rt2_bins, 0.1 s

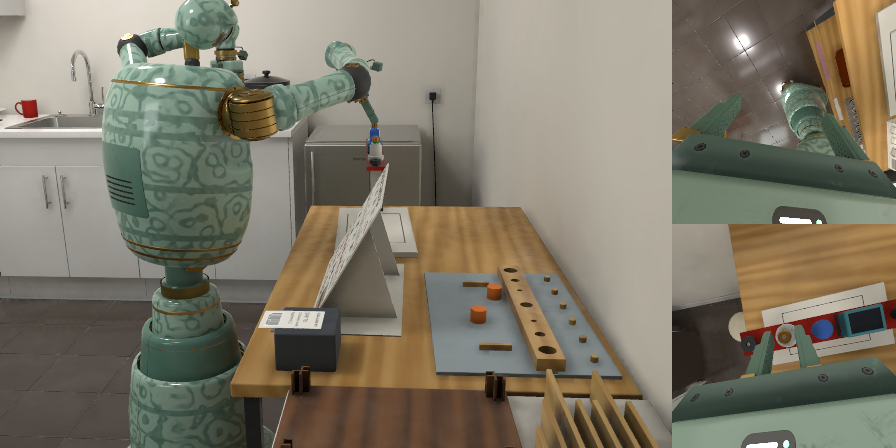R 623 -109 319, 31 -34 -89, -74 -68 0, 29. L 394 295 369, 0 0 -100, 0 -100 0, 110. Base. Camera -924 -1493 609, 68 68 -28, 70 -71 -2

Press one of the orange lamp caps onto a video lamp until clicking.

0 124 118 135 128 128 128 167 128 128 128 128 128 128 0 128 128 128
